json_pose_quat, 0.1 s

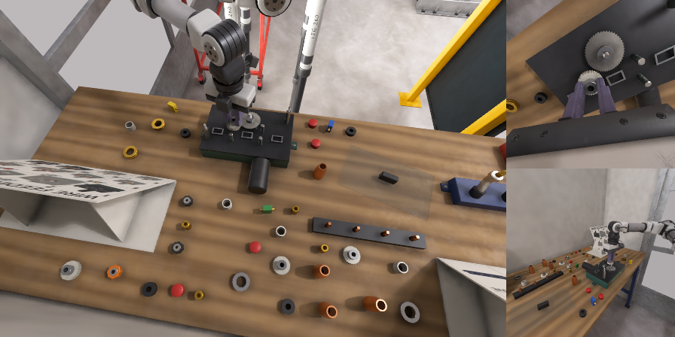R 609 -49 93, 1 0 -100, 26 97 0, 20. Base. Camera 1002 66 609, -44 -7 -90, -16 99 0
{"arm": {"position": [0.609, -0.049, 0.093], "rotation": [0.003, 0.130, 0.992, 0.002], "gripper": 0.020}, "base": [0.000, 0.000, 0.000]}

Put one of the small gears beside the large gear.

{"arm": {"position": [0.609, -0.049, 0.087], "gripper": 0.011}}
